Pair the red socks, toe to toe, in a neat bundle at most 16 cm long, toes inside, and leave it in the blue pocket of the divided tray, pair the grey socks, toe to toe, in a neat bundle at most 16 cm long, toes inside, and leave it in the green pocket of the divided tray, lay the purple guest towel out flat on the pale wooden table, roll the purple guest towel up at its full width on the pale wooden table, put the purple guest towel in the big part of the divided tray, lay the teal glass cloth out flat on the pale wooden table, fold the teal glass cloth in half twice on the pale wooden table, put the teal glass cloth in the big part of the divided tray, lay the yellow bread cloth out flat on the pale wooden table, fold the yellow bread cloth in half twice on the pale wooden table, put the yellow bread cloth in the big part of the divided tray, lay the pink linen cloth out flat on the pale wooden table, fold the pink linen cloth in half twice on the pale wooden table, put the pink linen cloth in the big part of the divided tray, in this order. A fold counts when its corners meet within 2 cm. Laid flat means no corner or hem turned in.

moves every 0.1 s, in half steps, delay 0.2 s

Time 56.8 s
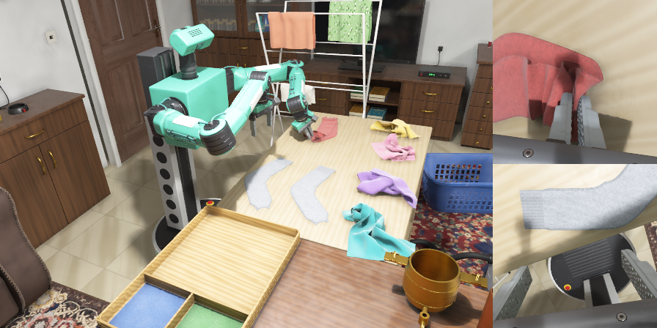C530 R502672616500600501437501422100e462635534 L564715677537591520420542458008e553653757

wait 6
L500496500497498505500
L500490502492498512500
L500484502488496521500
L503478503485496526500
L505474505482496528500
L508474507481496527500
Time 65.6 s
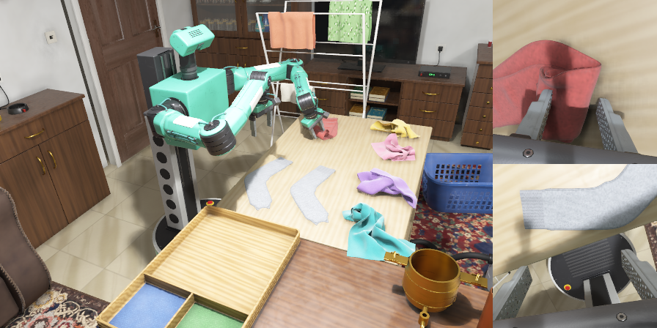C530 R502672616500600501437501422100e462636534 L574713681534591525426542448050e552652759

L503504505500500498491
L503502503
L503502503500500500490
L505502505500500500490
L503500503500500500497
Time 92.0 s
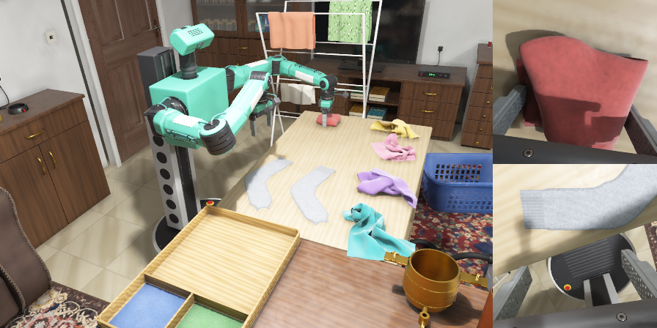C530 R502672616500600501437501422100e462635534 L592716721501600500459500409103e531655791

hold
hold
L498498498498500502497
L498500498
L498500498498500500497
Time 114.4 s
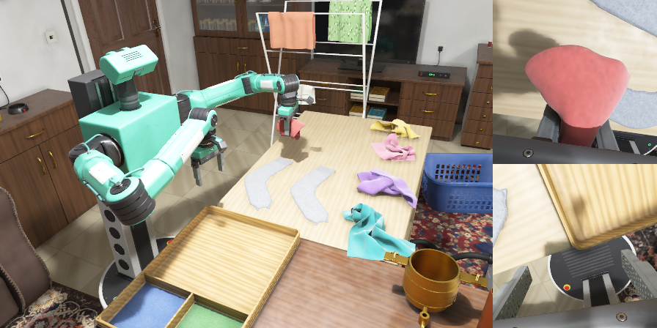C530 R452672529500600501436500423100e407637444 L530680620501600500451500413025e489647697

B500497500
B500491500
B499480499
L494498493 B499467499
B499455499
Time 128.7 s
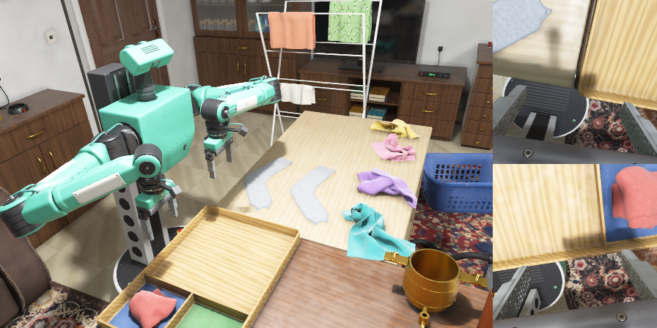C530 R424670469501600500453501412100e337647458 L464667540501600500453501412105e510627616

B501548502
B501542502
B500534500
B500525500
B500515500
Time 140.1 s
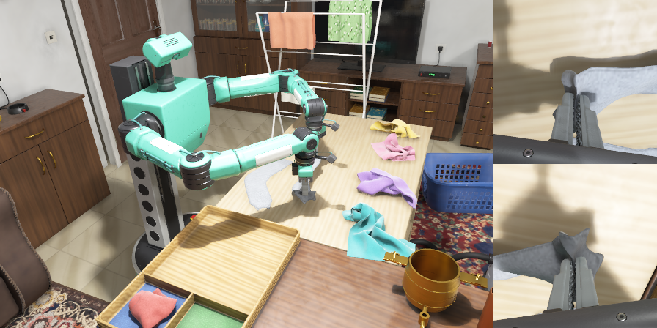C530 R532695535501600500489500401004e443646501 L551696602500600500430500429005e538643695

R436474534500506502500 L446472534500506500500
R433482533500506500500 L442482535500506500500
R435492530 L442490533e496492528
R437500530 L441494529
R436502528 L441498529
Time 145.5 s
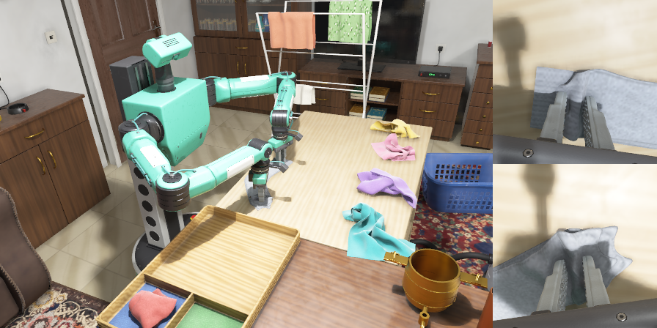C530 R496715553500600500484500401019e427656490 L521715619500600500426500433020e536653710

R497498488500500500507 L508498510500500500507
R497492488 L506494509
R498484492500500500504 L503486505500500500504
R497466495 L501466504e500480502
R495446497500502500507e500486500 L500448502500498500505e500470500
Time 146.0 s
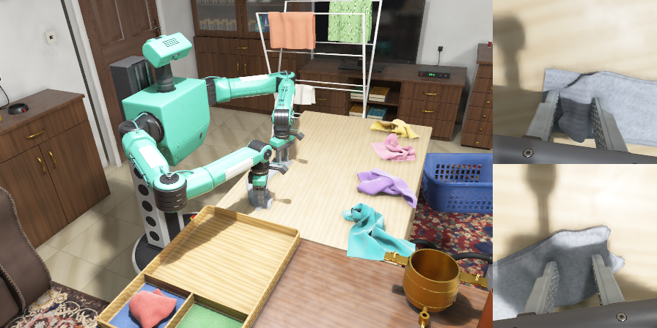C530 R496715550500600501484500401041e425656489 L523715621500600500426500433041e535653713

R488436492500508498500e491466494 L493438497500492498500
R477436489500514500506 L486436493500486500504
R461434480500518500500 L474432483500482500500
R446432475500520500507 L466428475500480500504
R434430469500522500500 L457426462500478500500
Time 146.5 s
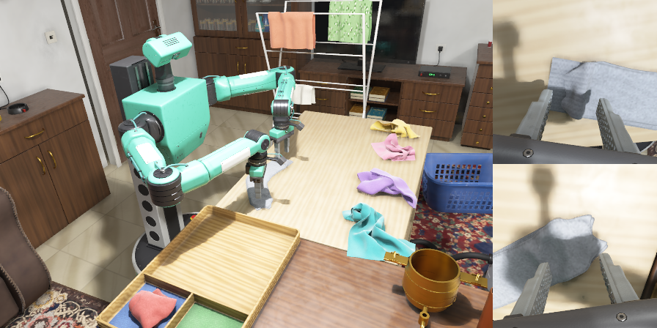C530 R493701547500600501477501403054e421648487 L522701621500600500431500428050e536645711

R427430466500522500506 L450428458500478500504
R426434459500522500500 L447434454500480500500
R424440453500522500507 L448442450500480500503e502458432
R429454448500522502500e415484483 L454452446500482500500
R435466446498522502507 L460462445500484500503
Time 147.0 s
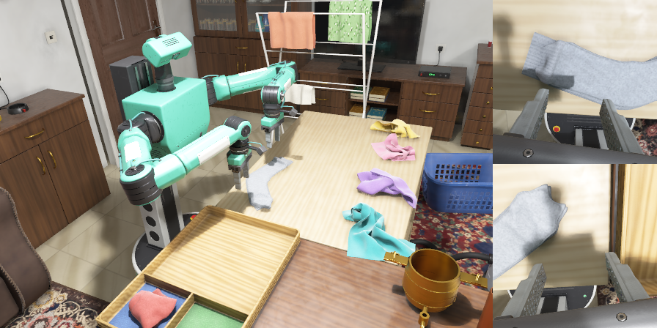C530 R476684538501600500459501409074e401642481 L510684610500600500446500416061e537635697

R436472442498524502500 L465470442500486500500
R436474440500524500508 L466476438500486500500
R435474434500524500500 L463478430500488500500
R434476432500524500507 L459478425498488500505
R436478430500524502500 L457480421498488500500
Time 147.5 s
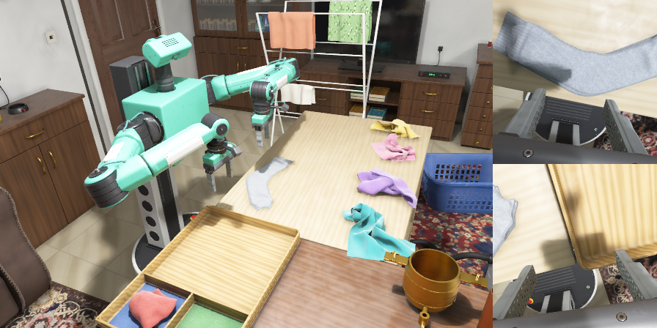C530 R459675523501600500441501420089e377642478 L500675595500600501458501409064e535628677

R438480431498522500504e418506509 L453484424498488500500e477478413
R453488441498518500500e435504510 L462492439500492500500
R466492454498514500500 L474500456500494500500
R485496477500508502500 L488502480498496500500
R497496495 L497498495498498498504
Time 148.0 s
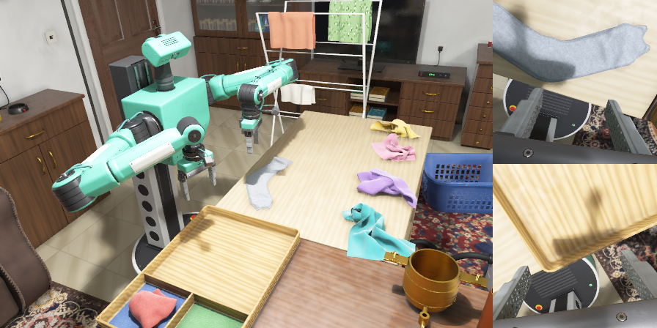C530 R444671506501600500426501432100e358644481 L490672576500600501467501406069e530625658

hold
L499498504500500500497
L498498502
hold
hold
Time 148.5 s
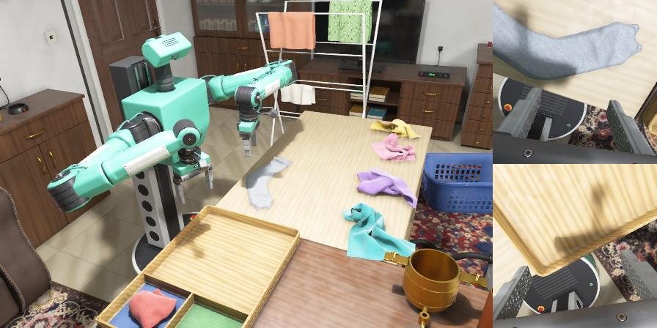C530 R443671503500600500425500434100e357644481 L489672574500600501468501405070e529624657

hold
R498498502
hold
R501498504 L499498504
hold
L501498504
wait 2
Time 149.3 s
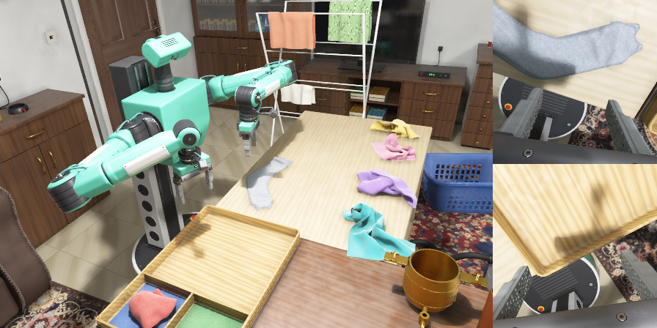C530 R443671504500600500425500434100e357644481 L489672574500600501468501405070e530624657

L499514488498496500497
L502532473498490500491
L507550458500482500500
L510558449500476500493
L509562445500474498500e488526453
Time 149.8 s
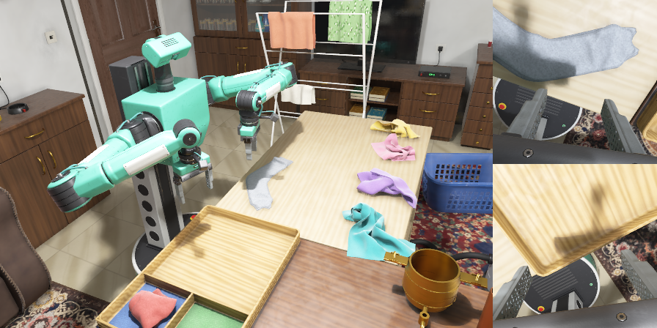C530 R443671504500600500425500434100e357644481 L490678569500600500475500403061e529628653

L509560447498474498494e486526454
L508560451498476498500e485528458
L505562458498476500496
L507560466498478498500
L509556476498480498500
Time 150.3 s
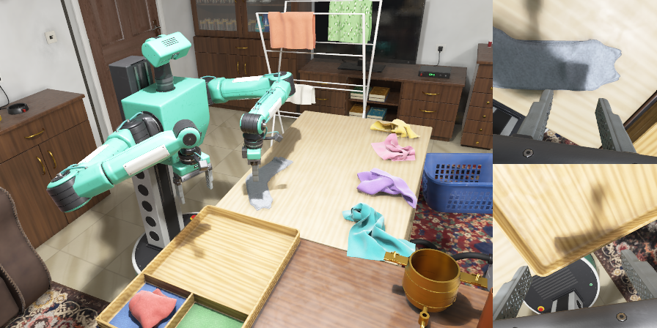C530 R443671504500600500425500434100e357644481 L492695555500600500497500400044e525635642

L508554482498486500500
L509554486500490500500
L510550488500494498500
L506544491500494500503
L505534495498496500500
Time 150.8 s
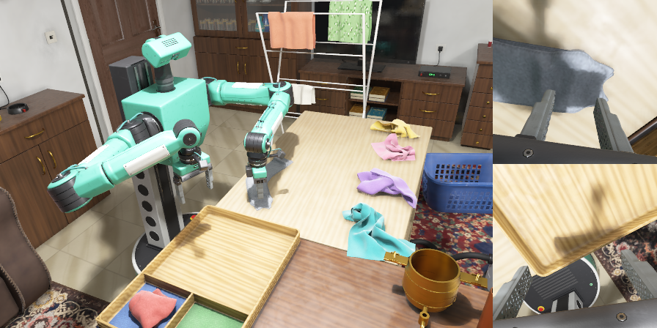C530 R443671504500600500425500434100e357644481 L494709549501600500509500400044e524644637

L504524499498496500495e500510498
L502510502
hold
hold
hold
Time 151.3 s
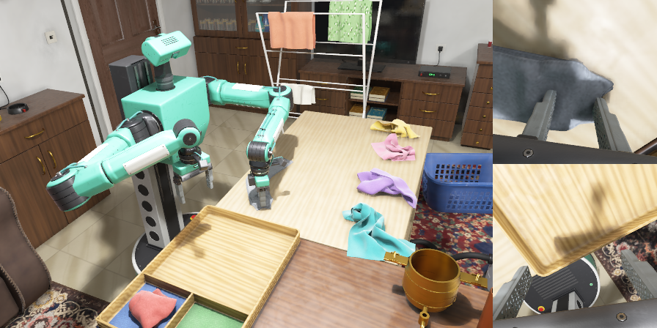C530 R443671504500600500425500434100e357643481 L495715548500600500512500401042e524646636

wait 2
L498500502
L498502502
L498506502
L500506502
L500506502
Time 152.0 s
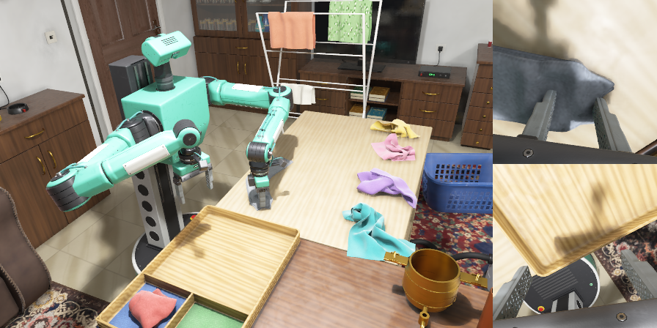C530 R443671504500600500425500434100e357643481 L495716548500600500512500401042e524646636

L498506502
hold
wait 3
L499504504500500500490
L499504506500500500490
L499506506498500498490
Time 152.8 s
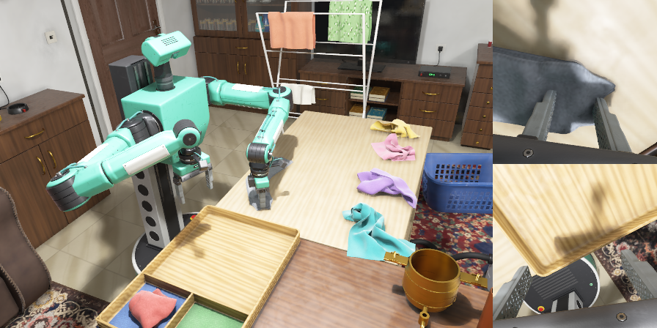C530 R443671504500600500425500434100e357643481 L495716548500600500512500401036e524647636

L500504508498500498496
L500504508500500500496
L498506509
L498506509500500500492
L498504509
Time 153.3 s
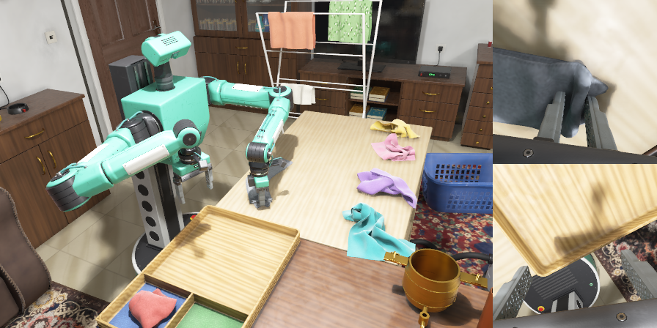C530 R443671504500600500425500434100e357643481 L495716549501600500512500401022e524647637

L498504509498500500495
L498506511
L498506511500500500497
L498504511
L498506509
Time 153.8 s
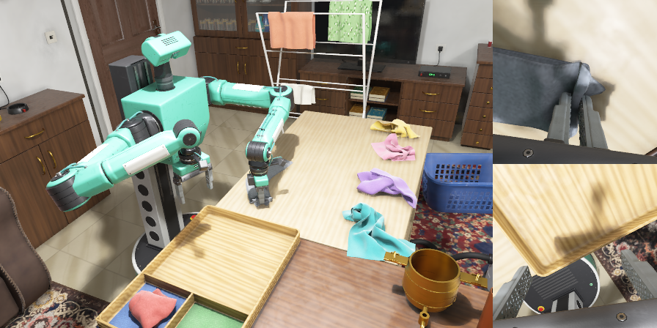C530 R443671504500600500425500434100e357643481 L495716551501600499512499401007e525647639

L500506510
hold
L500506508
hold
hold
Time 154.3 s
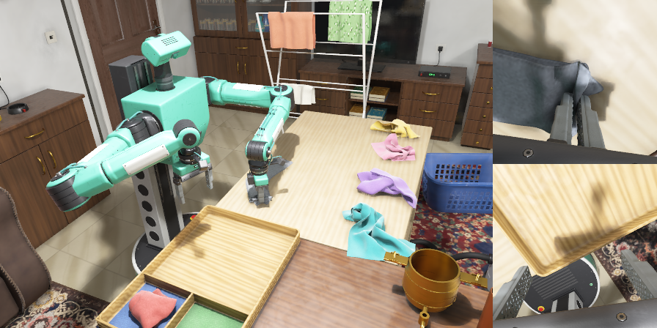C530 R443671504500600500425500434100e357643481 L495716552501600499512499401007e525647639

hold
L497494505496500499500
L496486509490500500500
L497478513484500499500
L499472515479500498500
L497468517475500497500
L498472519471500496500
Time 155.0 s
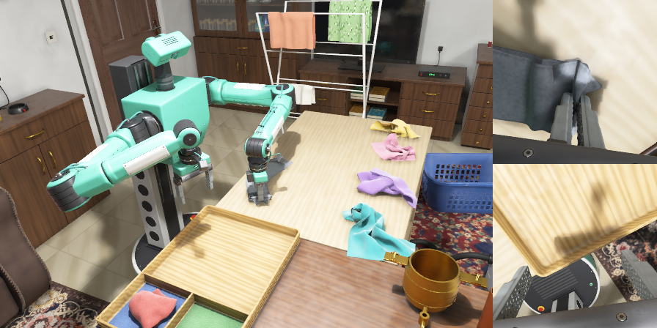C530 R443671504500600501425500434100e357643481 L495713554501600491512491401007e529645646

R498498502 L495478526471500496500
L494484530471500496500
L496490529469500496500
L498498529469500496500e518514566
L498506529471500496500
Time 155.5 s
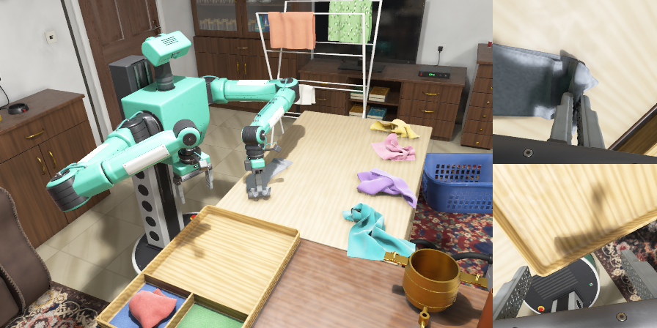C530 R443671504500600501425500434100e357643481 L494708559505594466511466407007e535646662

L498510529471500496500
L496512528469500498500
L495514524471500498500
L496514517477500497500
L497512513483500497500
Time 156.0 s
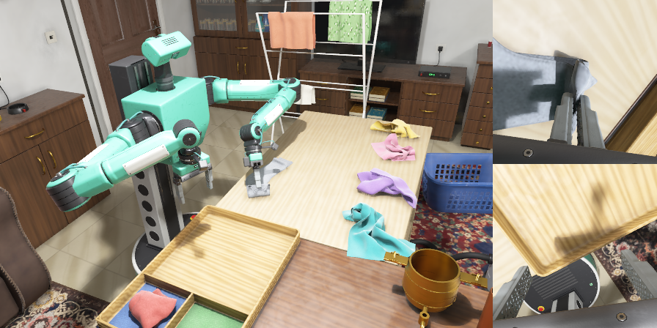C530 R443671504500600501425500434100e357643481 L493710566507581442510441420006e538655678

L498508509489500498500
L499502504
hold
hold
hold
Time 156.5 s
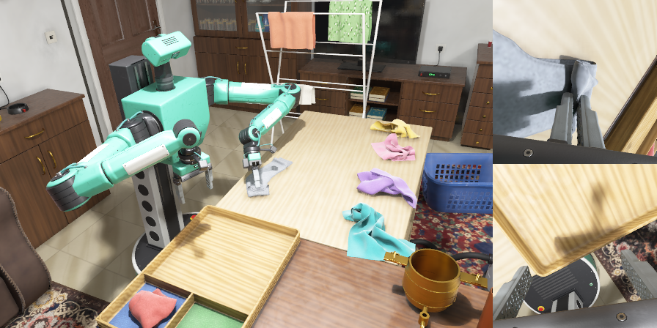C530 R443671504500600500425500434100e357643481 L493712568509574434509433426006e538660682

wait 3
L498500500
hold
hold
L500498502
hold
L500496502500500500511
L499494504
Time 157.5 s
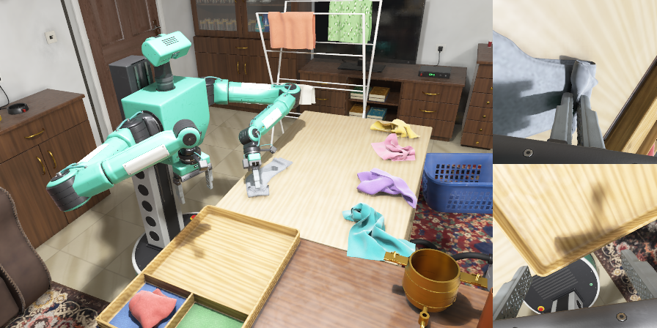C530 R443671504500600500425500434100e357643481 L493712568509574434509433426006e538660682

L499492513500500500510
L497490525
L496488531500500500504e501486524
L497488533
L496482528508500500509
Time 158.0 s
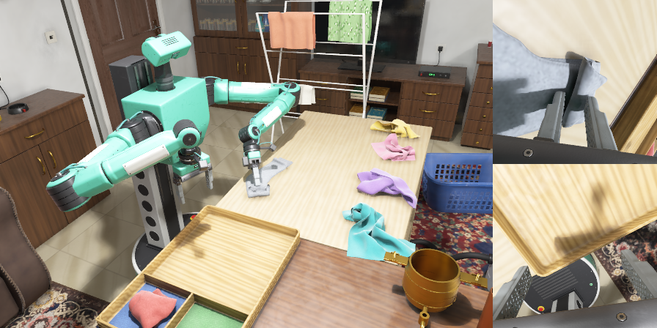C530 R443671504500600501425500434100e357643481 L493711572509575434509433426027e538658686

L496472521521500504500
L496456511531500504510
L498448509536500505500
L497450507536502505500e493422457
L497456503534500505500e490432453
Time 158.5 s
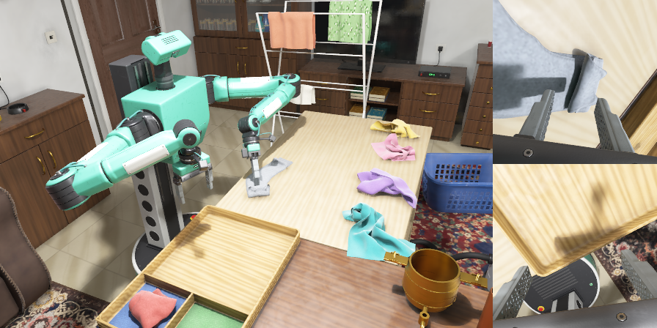C530 R443671503500600501425500434100e357642481 L492702576507586449511449415046e538645682

L497464495534500505504
L498466482536500505500
L498470472536500505500
L494470462533500503500
L490474455533500503504
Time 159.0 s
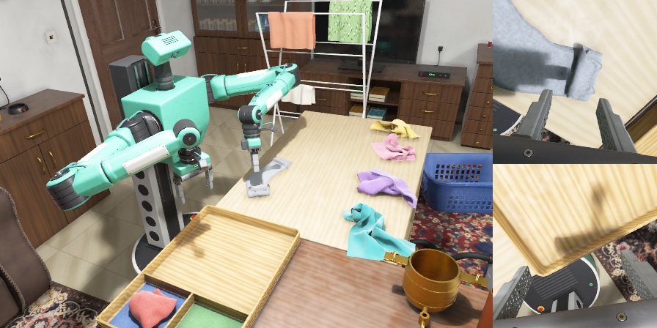C530 R443671504500600500425500434100e357643481 L492693573503598479512478403050e534631666

L491480447534500505500
L491486447531500504500
L492492455523500503500
L494496473515500501500
L498498490
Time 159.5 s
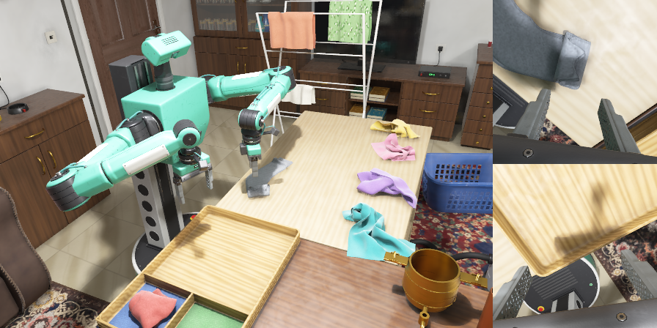C530 R443671503500600500425500434100e357643481 L489689559499600506512507401054e525628643

L500500500500500500504
hold
L500498502
L498498502500500498497
L498498502
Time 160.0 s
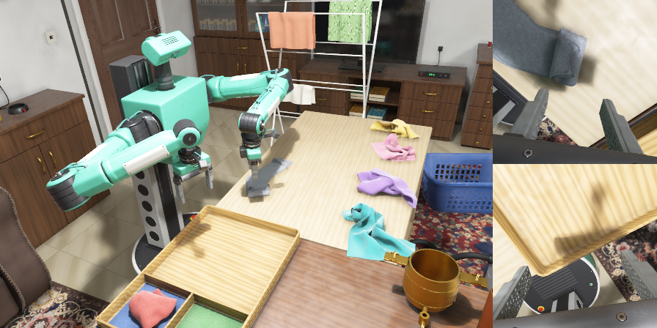C530 R443671504500600500425500434100e357643481 L489689558498600509512509401058e523628640

hold
hold
L504508501506502501500
L510518500515504501496
L514530499523504503500
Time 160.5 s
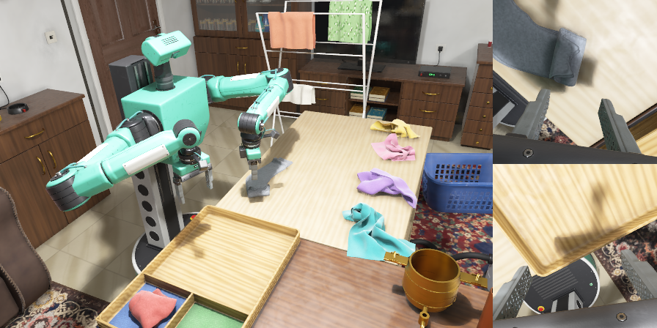C530 R443671504500600500425500434100e357643481 L490689558499599511512511401055e523628639

L516536501529506504496
L513540505533506503500e468524447
L510540508531506502500
L504538509523506501500
L502536510515504501500
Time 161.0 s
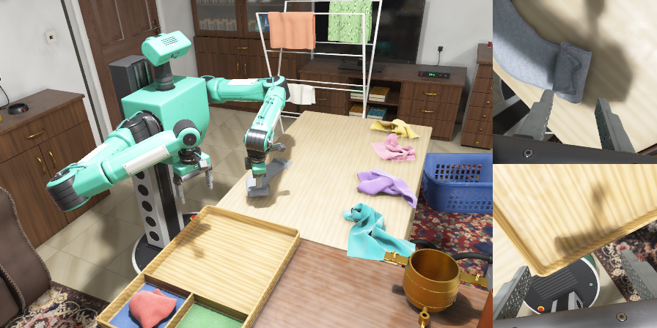C530 R443671503500600500425500434100e357643481 L493699558498593536507536407047e517634628

L502536510
L501534512502500500503
L499534515
L497532517498500498496
L497524517
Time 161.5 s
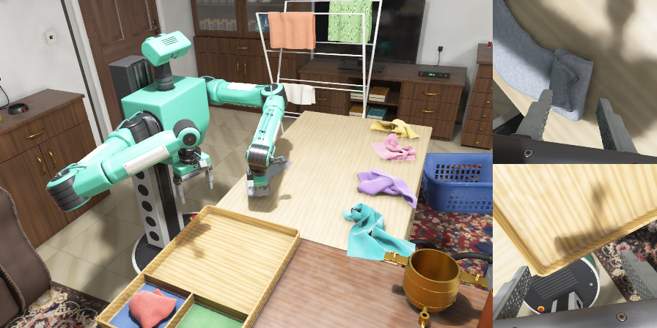C530 R443671504500600500425500434100e357643481 L494708560498591542505542410050e516640626

L497516515500500500500
hold
hold
L498498502
hold
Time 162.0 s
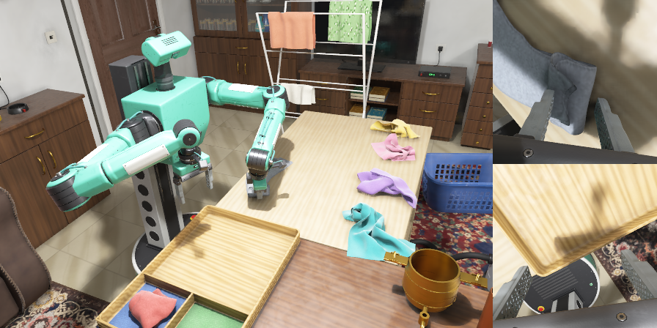C530 R443671504500600500425500434100e357643481 L493713562498591542505542409046e518642628

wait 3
L501500504
L499502504
L499504504
L499502504500500500494
L499502506
L500500508500500500494
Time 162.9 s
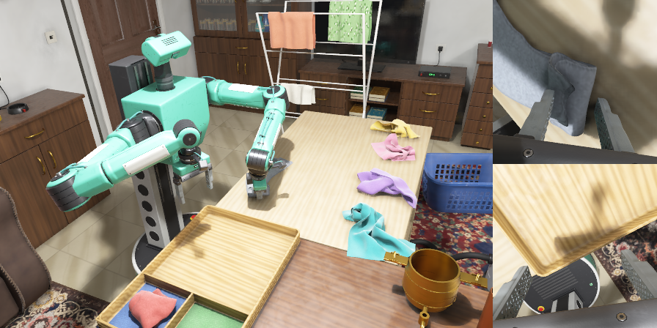C530 R443671504500600500425500434100e357643481 L493713563498591542505542409044e518643628

L498502511
L498504511498500500495
L498506511
L500504510500500500494
L498504509
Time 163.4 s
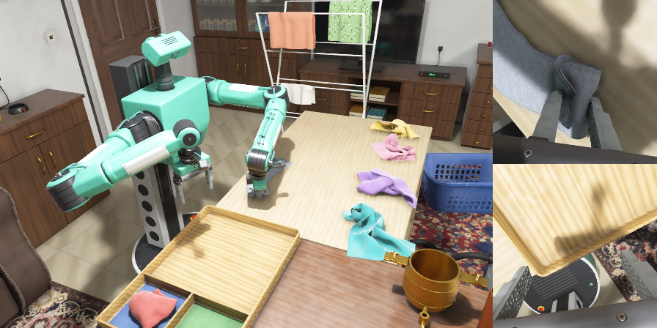C530 R443671504500600500425500434100e357643481 L493714565498591542505542409029e519643630

L498502509500500500494
L498502509
L500500508500500500494
L498500509
L497502507500500500495
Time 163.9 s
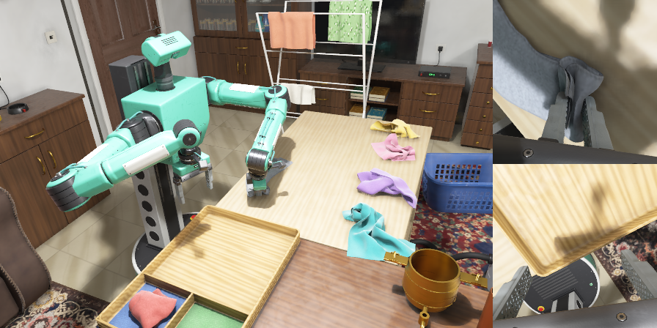C530 R443671504500600500425500434100e357643481 L493715566498591542505542409013e520643630

hold
hold
hold
L500502502500500500495
hold
L498502502
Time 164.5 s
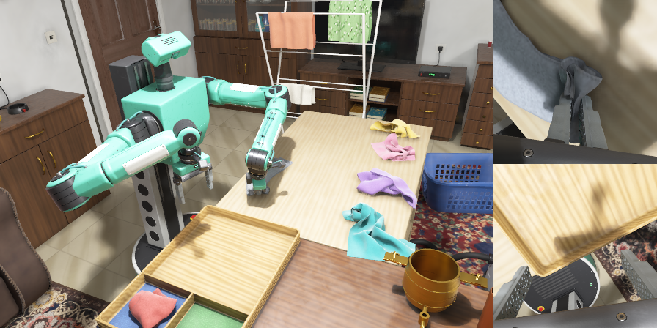C530 R443671504500600500425500434100e357643481 L493715567498591542505542409009e520643631

hold
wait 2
L499494504492500500500
L499488504484502501500
L500482508476502501500
L500478508471504500500
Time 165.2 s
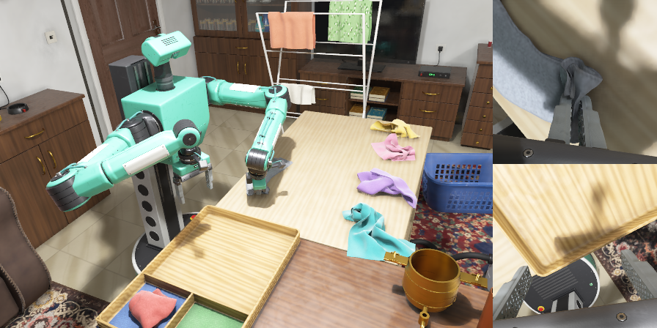C530 R443671503500600501425500434100e357643481 L493714567498592539505539408009e521643633

L500474508467504499500
L498474509467504499500
L499474513467504499500
L499474516467506501500
L500478520467504501500
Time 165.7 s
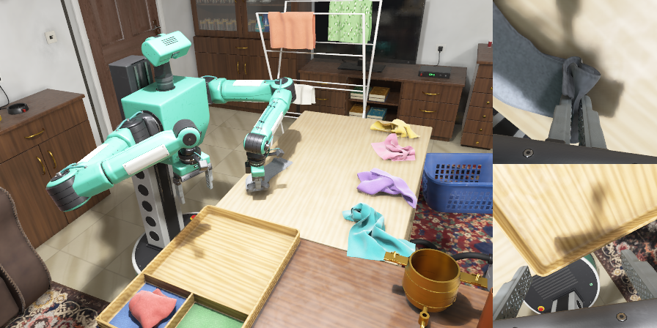C530 R443671504500600501425500434100e357643481 L493709569500599514501514401009e529639648

L501482522467504501500e526498574
L501486522467506501500
L500490520465506501500
L499498523465506501500
L499500525468506503500
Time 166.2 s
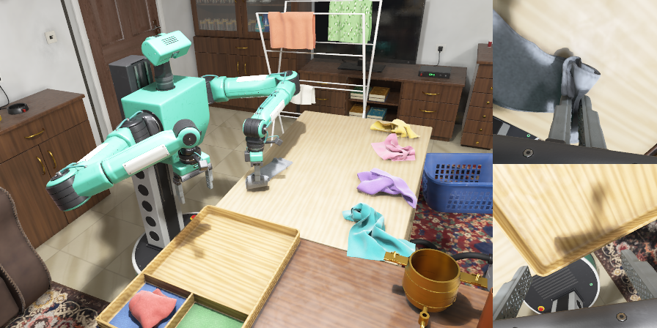C530 R443671504500600501425500434100e357643481 L493704573499599485497485401009e535639666

L499502525468506503500
L501504524468504503500
L501508524466504503500
Re504502499 L501510524465506501500e501540582
L499516525465506501500
